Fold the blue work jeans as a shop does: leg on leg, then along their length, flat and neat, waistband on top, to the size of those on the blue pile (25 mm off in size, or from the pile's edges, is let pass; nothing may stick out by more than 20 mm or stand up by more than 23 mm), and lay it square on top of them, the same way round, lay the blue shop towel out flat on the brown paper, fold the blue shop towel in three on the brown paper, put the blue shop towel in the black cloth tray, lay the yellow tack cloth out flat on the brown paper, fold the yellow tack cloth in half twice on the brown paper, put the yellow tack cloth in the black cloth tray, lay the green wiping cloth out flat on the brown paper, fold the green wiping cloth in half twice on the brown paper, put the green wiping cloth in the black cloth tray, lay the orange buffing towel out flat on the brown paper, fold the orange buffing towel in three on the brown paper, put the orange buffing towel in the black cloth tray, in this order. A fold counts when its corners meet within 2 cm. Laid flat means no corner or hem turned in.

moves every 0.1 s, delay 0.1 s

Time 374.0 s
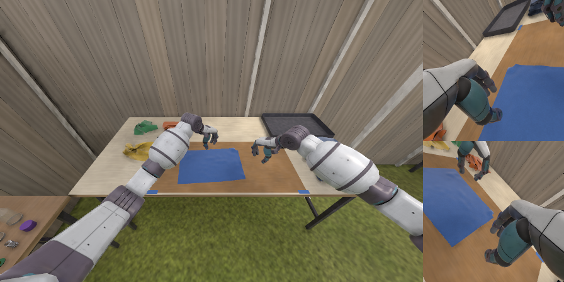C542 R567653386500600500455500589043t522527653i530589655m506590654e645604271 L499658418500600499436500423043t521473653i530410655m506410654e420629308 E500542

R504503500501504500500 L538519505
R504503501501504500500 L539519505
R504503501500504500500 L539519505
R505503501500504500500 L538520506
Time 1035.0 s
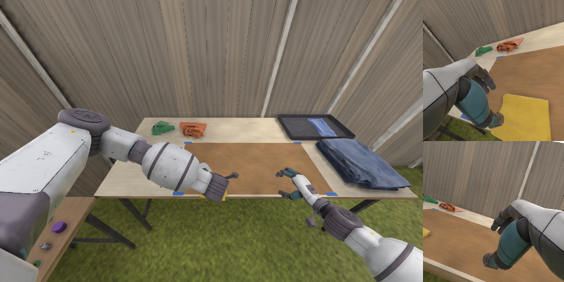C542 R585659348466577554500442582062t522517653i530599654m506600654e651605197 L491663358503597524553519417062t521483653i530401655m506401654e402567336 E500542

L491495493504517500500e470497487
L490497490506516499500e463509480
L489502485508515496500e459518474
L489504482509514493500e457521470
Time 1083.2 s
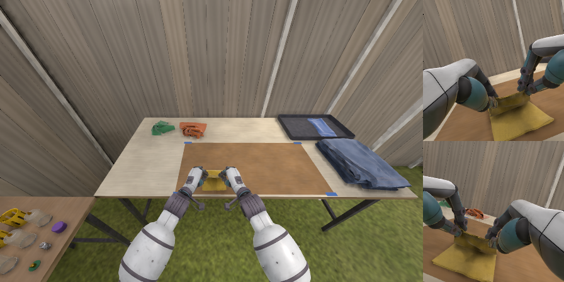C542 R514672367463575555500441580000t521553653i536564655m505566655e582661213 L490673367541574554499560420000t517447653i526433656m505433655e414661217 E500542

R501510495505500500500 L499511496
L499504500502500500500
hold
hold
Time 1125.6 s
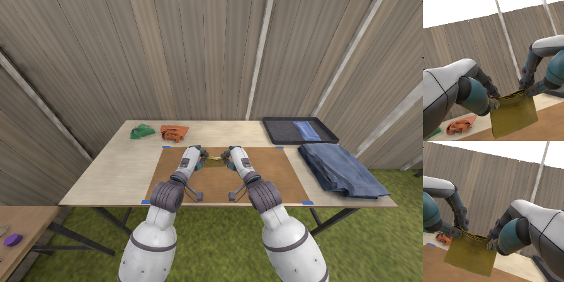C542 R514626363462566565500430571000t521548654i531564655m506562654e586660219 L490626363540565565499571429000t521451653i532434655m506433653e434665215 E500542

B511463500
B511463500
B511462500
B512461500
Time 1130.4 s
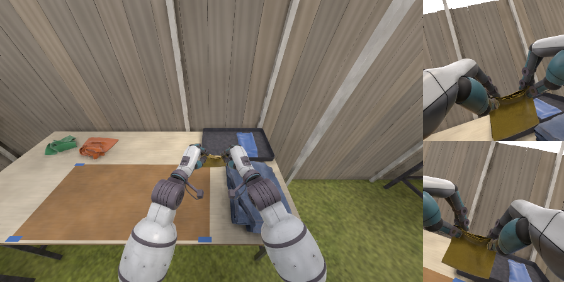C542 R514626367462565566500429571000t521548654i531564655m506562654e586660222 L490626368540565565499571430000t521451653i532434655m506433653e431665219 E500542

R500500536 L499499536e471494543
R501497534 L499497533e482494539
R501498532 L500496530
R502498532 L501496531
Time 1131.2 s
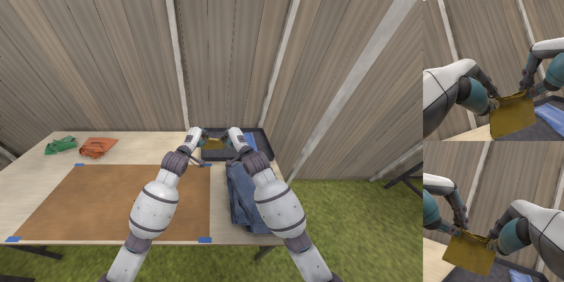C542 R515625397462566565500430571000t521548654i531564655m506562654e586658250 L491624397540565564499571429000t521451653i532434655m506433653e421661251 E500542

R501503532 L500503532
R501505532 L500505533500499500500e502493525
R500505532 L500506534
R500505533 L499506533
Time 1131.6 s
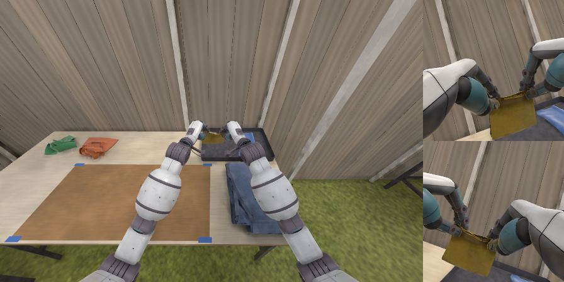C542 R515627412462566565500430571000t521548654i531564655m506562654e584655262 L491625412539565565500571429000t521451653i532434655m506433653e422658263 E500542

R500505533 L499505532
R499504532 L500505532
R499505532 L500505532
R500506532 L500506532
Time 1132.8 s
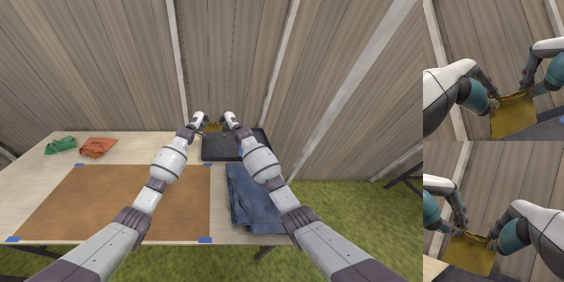C542 R515638454462566565500430571000t521548654i531564655m506562654e578640294 L491637454539565565500571429000t521451653i532434655m506433653e427642295 E500542

R501514530 L500514530
R499516529 L500517529
R499520527500499500500 L500519527
R499522526 L501521526
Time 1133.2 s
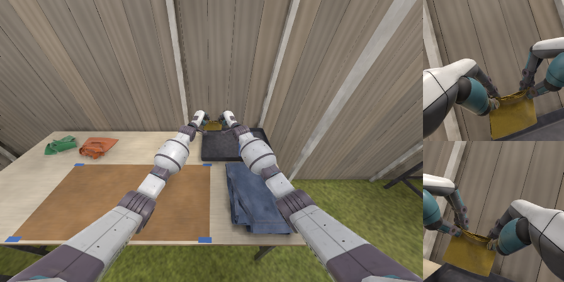C542 R515645467461565565500430571000t521548654i531564655m506562654e575632305 L491644467539565565500571429000t521451653i532434655m506433653e429634306 E500542

R501521526 L501522526
R500525521 L501525521
R501527515500501500500 L499526515
R500517507 L499517507
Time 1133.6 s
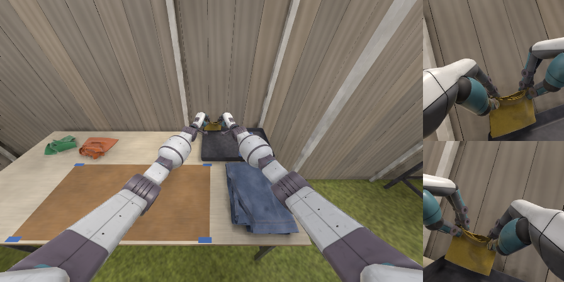C542 R515656477461565565500429571000t521548654i531564655m506562654e571621316 L491654477540565565500571429000t521451653i532434655m506433653e433624316 E500542

R500504502 L499504502
hold
hold
R500501499
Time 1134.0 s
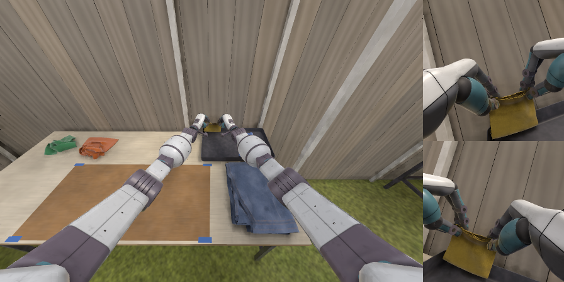C542 R515658479461565565500429571000t521548654i531564655m506562654e568619319 L491657479539565565500571429000t521451653i532434655m506433653e435620319 E500542

hold
hold
hold
hold
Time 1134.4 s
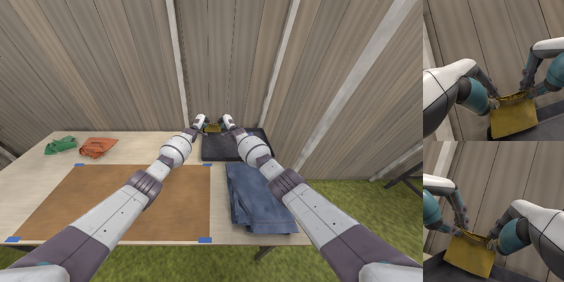C542 R515658478461565565500429571000t521548654i531564655m506562654e568619319 L491657478539565565500571429000t521451653i532434655m506433653e435621319 E500542

hold
hold
hold
R500505503 L501505503
R501510505 L502510505
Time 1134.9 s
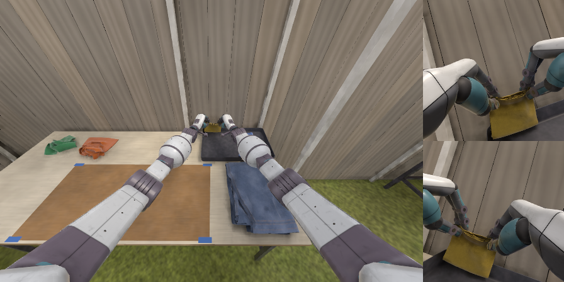C542 R515658478461565565500429571000t521548654i531564655m506562654e568619319 L491657478539565565500571429000t521451653i532434655m506433653e435621319 E500542

R502511502 L501511502
R501511497498500500500 L500510497499500500500
R500509493 L499509492498500500500
R500506491498500500500 L499507491498500500500
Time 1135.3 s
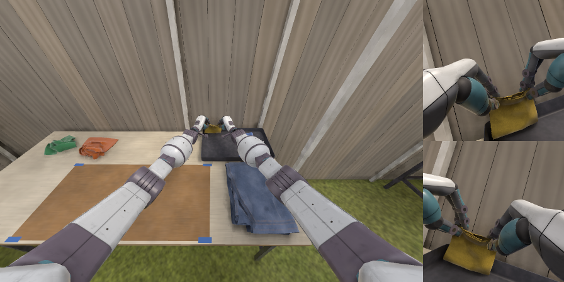C542 R516663479461566564500430572000t521548654i531564655m506562654e567617320 L491662479539566564500570429000t521451653i532434655m506433653e437619320 E500542

R500508490497500500500 L499508490497500500500
R500509491497500500500 L500509490497500500500
R501510491497500500500 L500508491497500500500
R501509491497500500500 L500509491497500500500
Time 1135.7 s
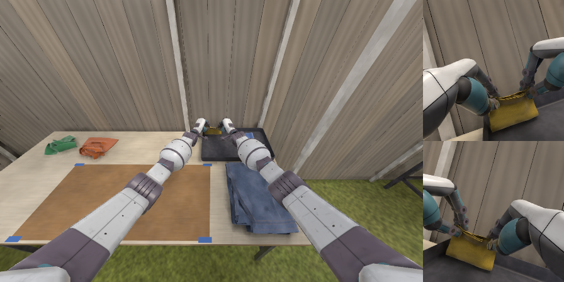C542 R516666475461568562500433574000t521548654i531564655m506562654e569621317 L491665475539568562500567426000t521451653i532434655m506433653e435623317 E500542

R501508491496500500500 L500508491496500500500
R500508491496500500500 L500508491496500500500
R500509491496500500500 L500510491496500500500
R499509491496499500500 L500510492496501500500
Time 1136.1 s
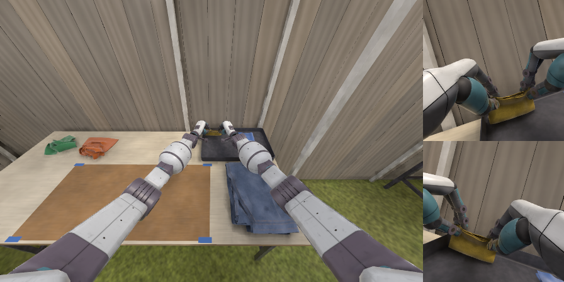C542 R516670471461572558501437578000t521548654i531564655m506562654e571624314 L491669471539571558500563422000t521451653i532434655m506433653e433627313 E500542

R500509492496499500500 L499508492496501500500
R500509492495500500500 L500508491495500500500
R500510491495500500500 L501509490495500500500
R500508490495500500500 L501508491495500500500
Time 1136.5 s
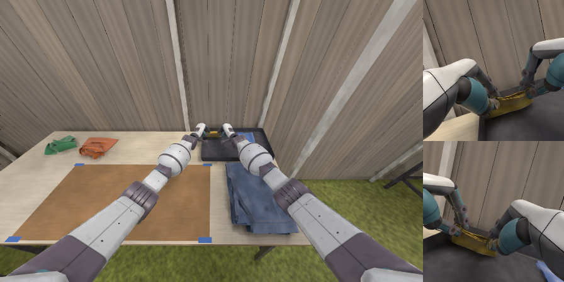C542 R516674467461575553500442582000t521548654i531564655m506562654e573626312 L491673467539575553500558418000t521451653i532434655m506433653e431629311 E500542

R500507491494500500500 L500507492494500500500
R500508491494500500500 L500508491494500500500
R500508491494500500500 L500509491495500500500
R500508491494500500500 L499509491494500500500
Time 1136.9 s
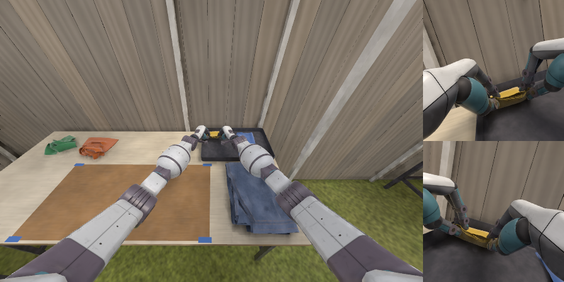C542 R516678463461579547500449586000t521548654i531564655m506562654e576627310 L491677462539579547500551414000t521451653i532434655m506433653e430631309 E500542

R500506491494500500500 L499506491494500500500
R500504491494500500500e510497499 L500503491494500500500
R500503494 L500503494
R500501498
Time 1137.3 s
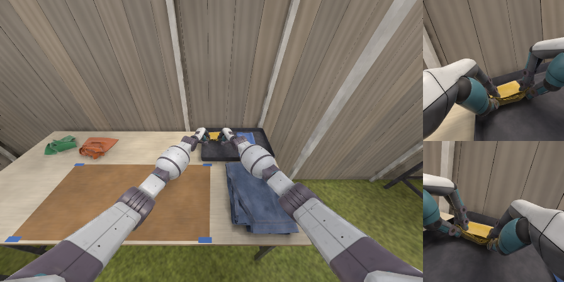C542 R516681458461583540501457590000t521548654i531564656m506562654e579627309 L491680458539583540500543410000t521451653i532434655m506433653e428632308 E500542

L500500500
hold
hold
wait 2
R501499499 L501501499
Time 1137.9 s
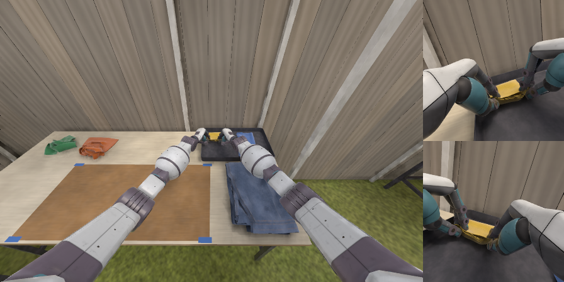C542 R516681458461583539500458591000t521548654i531564656m506562654e579627309 L491680457539583539500543410000t521451653i532434655m506433653e427632307 E500542

R501499498 L501501498
R501499497 L501501497
R500498498 L501500497
R500498499 L501501498
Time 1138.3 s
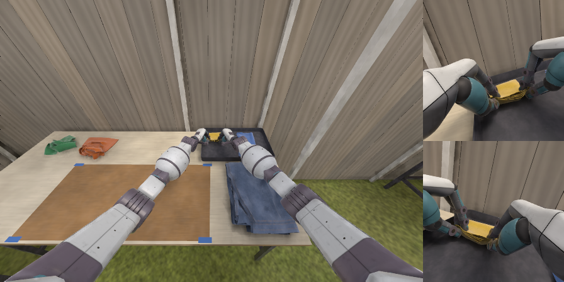C542 R516681457461583539500458591000t521548654i531564656m506562654e580628308 L491681457539583539500543410000t521451653i532434655m506433653e427633307 E500542

hold
hold
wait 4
L500500499
hold
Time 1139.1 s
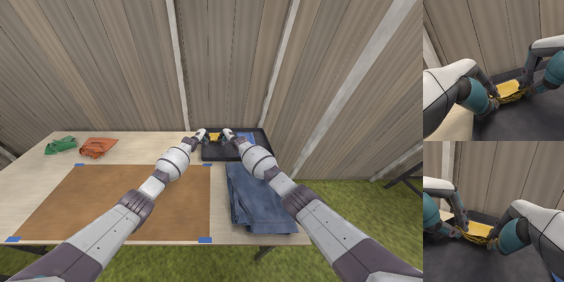C542 R516681456461583539500458591000t521548654i531564656m506562654e580628307 L492681456539583539500543410000t521451653i532434655m506433653e428633306 E500542

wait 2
Rt503526489i497481492m501495497 Lt503478491i497516493m500505497
Rt501514494i498496498m500502499 Lt502490496i498506496m500500499
Rt501499498i500505499m500510500 Lt501503500i498495500m500495501
Rt502494499i503505498m500512501 Lt501508501i499492500m500493502
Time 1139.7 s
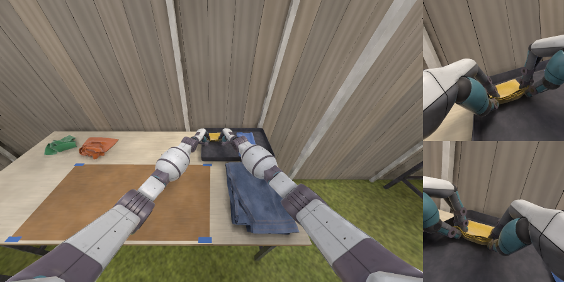C542 R516681456461583539500458591000t520548654i527566656m506563653e580628307 L492681456539583539500543410000t520451653i530434655m506432653e427633306 E500542

Rt501492501i501509499m500511502 Lt501509501i499492500m500494501
Rt501492501i501509499m500505501
Rt500497500i500505500 Lt500502500i500498500m500499500
Ri500500501
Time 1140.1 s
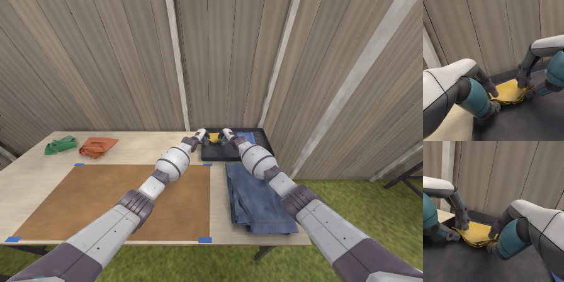C542 R516681456461583539500458591013t521541653i530575654m506575655e580628307 L492681456539583539500543410013t521459653i529425655m506425654e427633306 E500542

Rt500501500
Ri500498500
hold
hold
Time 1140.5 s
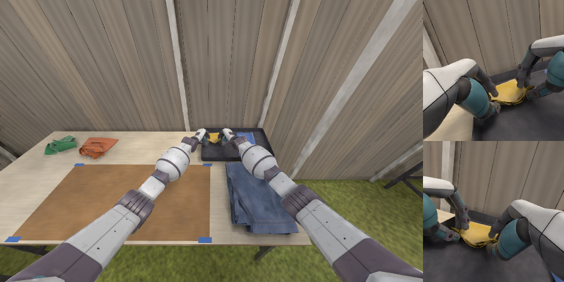C542 R516681456461583539500458591013t522541653i530574654m506575654e580628307 L492681456539583539500543410014t521459653i529425655m506425655e427633306 E500542

hold
R500500495t500496500i500504500m500503500 L500499496t500503500i500497500m500497500
R500499491t500495500i500506500m500505500 L500499492t500505500i500495500m500495500
R500500489t500495500 L500500489t500505500
R500499490 L500498490
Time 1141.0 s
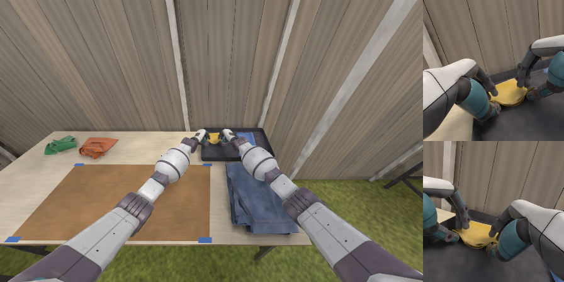C542 R516681454461584539500458591021t521538653i530578654m506579654e581630305 L492681453539583539500542409020t521462653i529422655m506422655e427635304 E500542

R500499490 L500500490
R500500490 L500500490
R499501490 L500500490
R500499490 L499499490
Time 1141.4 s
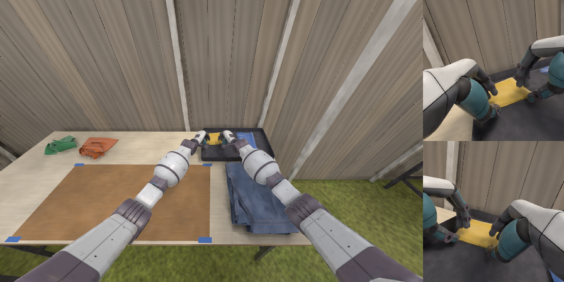C542 R516680449461584539500458591024t521536653i530580654m506580654e583633301 L492680449539583539500542409023t521464653i529420655m506420655e426638300 E500542

R500498490 L500498490
R500498490 L500499490
R500498491 L501497491
R500497492 L500495492
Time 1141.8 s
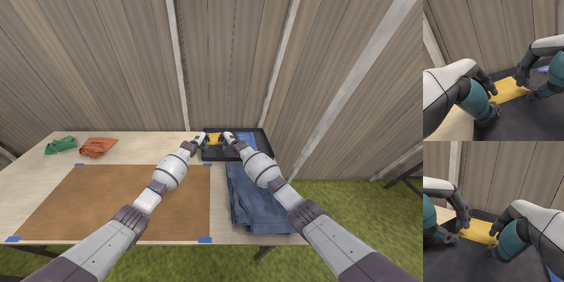C542 R516680445461583539500458591024t521536653i530580654m506580654e585636297 L492679445539583539500543410023t521464653i529420655m506420655e424641295 E500542

R500495492 L500496491
R500494491 L500495492
R499494491 L500494492
R499494493 L500493493
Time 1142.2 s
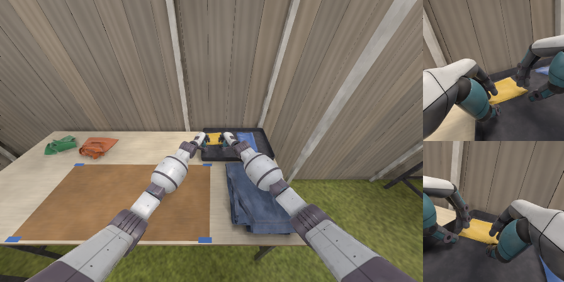C542 R516677441461583539500458591024t521536653i530580654m506580654e587638293 L492677441539583539500543410023t521464653i529420655m506420655e423643292 E500542

R500492495501500500500 L501493494501500500500
R501492495502500500500 L500492495
R500492495 L500491495501500500500
R500492495501500500500 L500491495502500500500
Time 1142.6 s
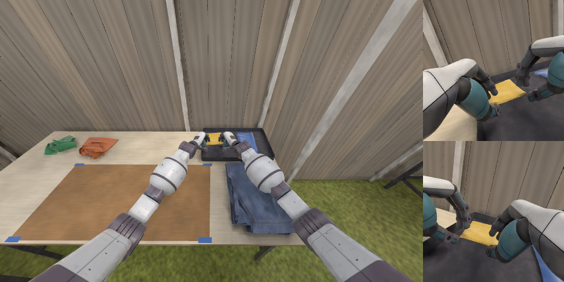C542 R516674439461583541500456590024t521536653i530580654m506580654e588639291 L492674438539583540500544410023t521464653i529420655m506420655e422645289 E500542

R500491495502500500500 L500492494
R500492494 L500492494501500500500
R500491494501500500500 L500491495502500500500
R500492495501500500500 L500492496
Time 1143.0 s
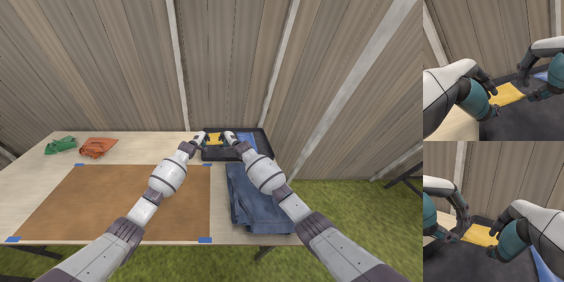C542 R516670437462582542501454589024t521536653i530580654m506580654e589641288 L492670436539582542500546411023t521464653i529420655m506420655e421646287 E500542

R500496497 L500496497
hold
hold
hold
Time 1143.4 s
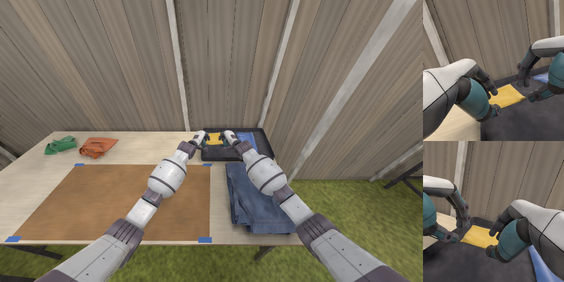C542 R516668436462582543501454589024t521536653i530580654m506580654e589641287 L492668435539581543500547412023t521464653i529420655m506420655e421647286 E500542

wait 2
R499500499
hold
R499500500
hold
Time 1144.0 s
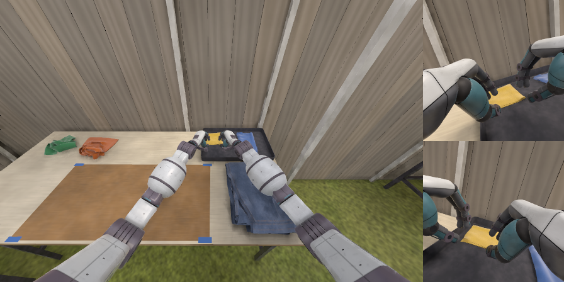C542 R516668435462582543500454589024t521536653i530580654m506580654e589641287 L492668435539581543500547412023t521464653i529420655m506420655e421647286 E500542

hold
hold
L493494501
L485489503499500500500
L480490506498501500500
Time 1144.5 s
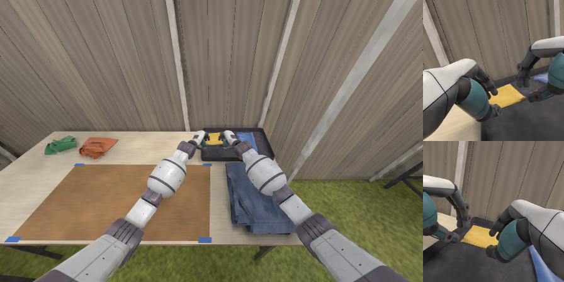C542 R515668435461582543500454589024t521536653i530580654m506580654e589641287 L490667435539581543500547412024t521464653i529420655m506420655e419647286 E500542

L481495508498501500500
L480499510498500500500
L481501511498500500500
L480501512498500500500
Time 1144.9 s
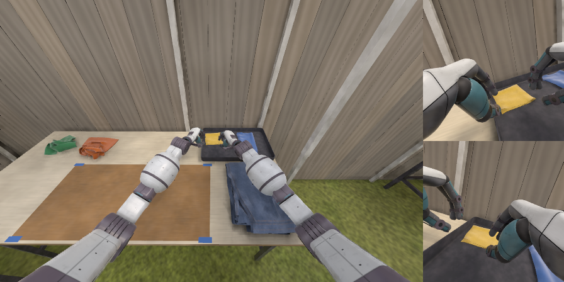C542 R516668435462582543500454589024t521536653i530580654m506580654e589641287 L482665438539583540499544410024t521464653i529420655m506420655e413642289 E500542

L481501512498500500500
L480502512498500499500
L482500511498500499500
L488500506
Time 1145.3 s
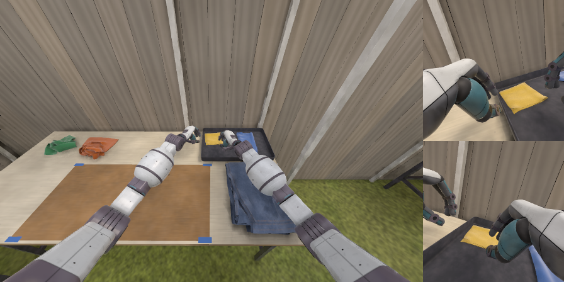C542 R516668435462582543500454589024t521536653i530580654m506580654e589641287 L474665444540584538499542409024t521464653i529420655m506420655e407637294 E500542

hold
L501501500
hold
L501499500500500501500
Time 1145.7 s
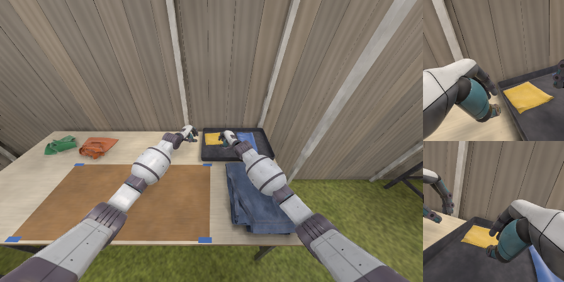C542 R516668435462582543500454589024t521536653i530580654m506580654e589641287 L471665445540584537500540409024t521464653i529420655m506420655e406635295 E500542

R502500501501499501500 L505499501498500505500
R505500502501499502500 L510498503496501509500
R507499503501499502500 L513496504494502511500
R507500502501499502500 L512496504494502512500
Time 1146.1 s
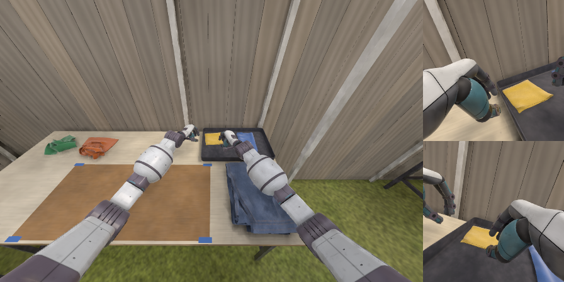C542 R517668436460581543500453588024t521536653i530580654m506580654e591641287 L473665446534587534496538407024t521464653i529420655m506420655e408634298 E500542

R506501502501499503500 L512496503494501511500
R506500502501499503500 L512497503494501511500
R506499502501498502500 L511496503494501511500
R505499502501498502500 L512496503494501511500
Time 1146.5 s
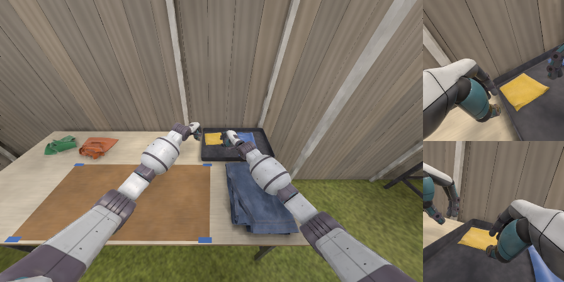C542 R519668437457579544501451587024t521536653i530580654m506580654e594639287 L477664447519595526489528405024t521464653i529420655m506420655e412629305 E500542

R505500502501499502500 L513497504494501511500
R505500502501499502500 L513499505493501510500
R504501503502498503500 L514503506492498506500
R504501504502497504500 L515507507490495502500
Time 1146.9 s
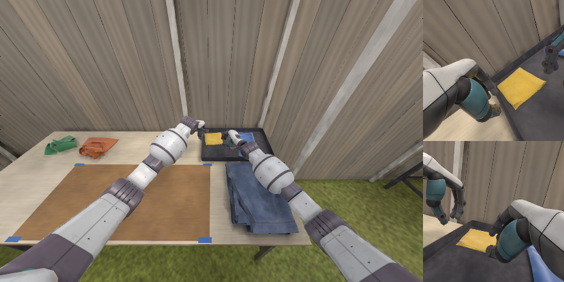C542 R521668438454577544500450587024t521536653i530580654m506580654e597637289 L482663448504599516484517403024t521464653i529420655m506420655e419623314 E500542

R505502505502497505500 L516509508489494501500
R505501505502498505500 L516508508489494501500
R504502504502497504500 L516509507489494501500
R504502504502497504500 L515510507490494502500
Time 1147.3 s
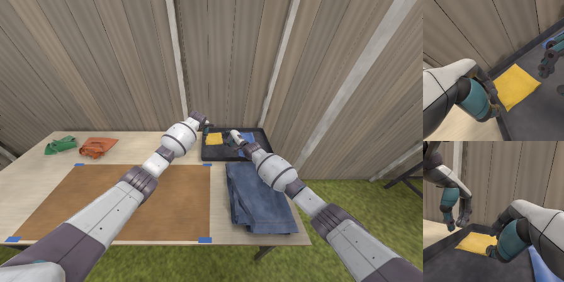C542 R522668440447572545500447585024t521536653i530580654m506580654e602632292 L489667451501600500491501400024t521464653i529420655m506420655e432616322 E500542

R503501505503497505500 L513510507492495502500
R503503504503497505500 L510513505493496501500
R502504504503497505500 L505518502
R501504504502496505500 L502518501
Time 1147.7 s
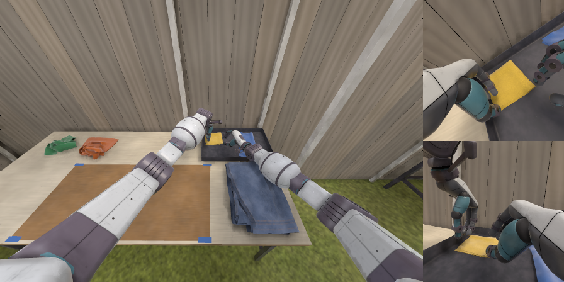C542 R524669442440566546500443582024t521536653i530580654m506580654e606624297 L494672453500599486499486401024t521464653i529420655m506420655e447607329 E500542

R501503502 L499513500
hold
R499500499500500500500
hold
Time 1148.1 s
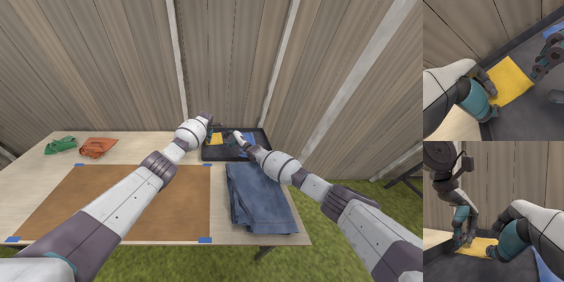C542 R524670442436562545500442581024t521536653i530580654m506580654e608618302 L495678453500599486500486401024t521464653i529420655m506420655e450607329 E500542

R500500500
hold
hold
hold
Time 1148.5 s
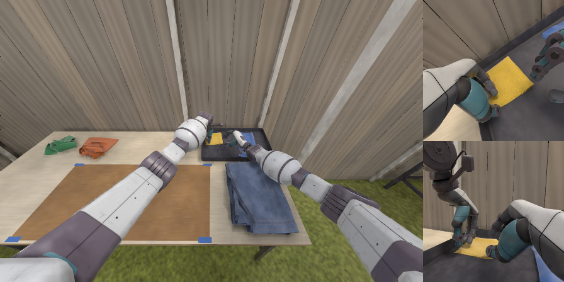C542 R524670443436562545500442581024t521536653i530580654m506580654e608618302 L495678453500599486500486401024t521464653i529420655m506420655e449607329 E500542

L500500501
hold
hold
hold
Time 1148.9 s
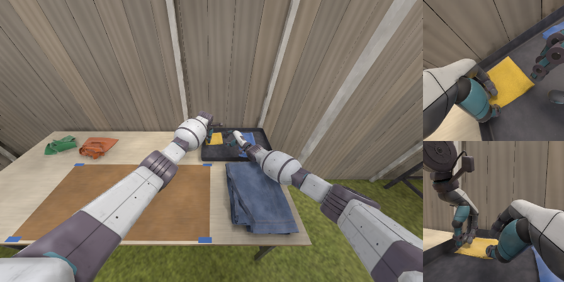C542 R524670443436562545500442581024t521536653i530580654m506580654e608618302 L495678453500599486500486401024t521464653i529420655m506420655e450606329 E500542

L499501500502504500500
L498501500504508499500
L497502499505510499500
L497501500505510499500
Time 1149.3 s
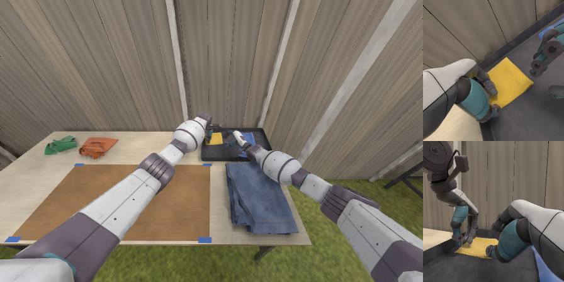C542 R524670443436562545500442581024t521536653i530580654m506580654e608618302 L494678453500600490492490401024t521464653i529420655m506420655e447608328 E500542

L498501500505510499500
L497502500505510499500
L498503499505510499500
L497502500504509498500
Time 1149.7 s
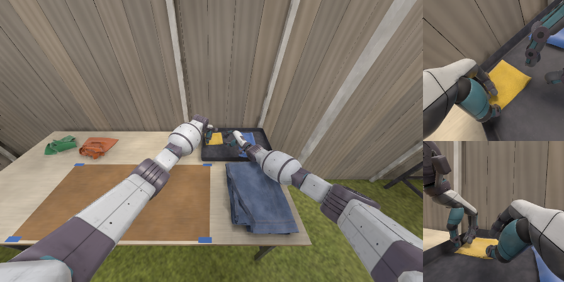C542 R524670443436562545500442581024t521536653i530580654m506580654e608618302 L493679454499600498476498403024t521464653i529420655m506420655e442613325 E500542

L497502500504508498500
L498505500503506499500
L499508499501504500500
L500507500
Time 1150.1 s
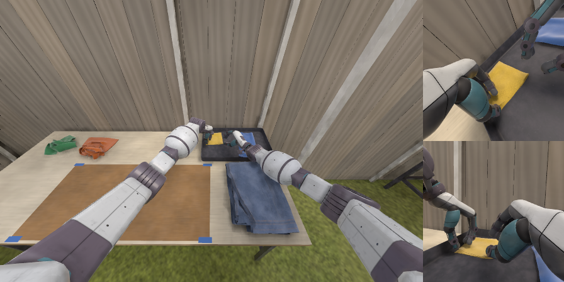C542 R524670443436562545500442581024t521536653i530580654m506580654e608618302 L492680454501600503466503406024t521464653i529420655m506420655e438615323 E500542

L501508500
L500508500
L500505500
hold
